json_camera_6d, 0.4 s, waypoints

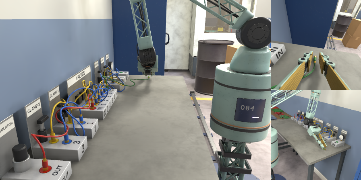R 92 -115 1501, 8 21 97, 100 2 -9, 27. Camera 1249, -1 -95 -31
{"arm": {"position": [0.092, -0.115, 1.501], "rotation": [0.035, -0.978, 0.205, 0.996, 0.017, -0.088], "gripper": 0.027}}

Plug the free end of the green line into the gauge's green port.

{"arm": {"position": [0.092, -0.100, 1.504], "rotation": [0.028, -0.978, 0.208, 0.997, 0.013, -0.073], "gripper": 0.026}}
